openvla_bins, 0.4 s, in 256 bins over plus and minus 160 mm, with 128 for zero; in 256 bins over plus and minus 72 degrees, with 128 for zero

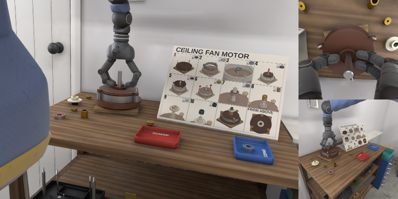R -120 -53 1147, -7 96 26, -97 -12 21, 42, tips 0 -34 159, 15 30 161, -15 31 161. Base. Camera 350, 7 -96 -26

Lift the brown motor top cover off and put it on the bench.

130 105 122 128 128 128 46 128 129 128 128 127 128 128 128 128 128 128 128
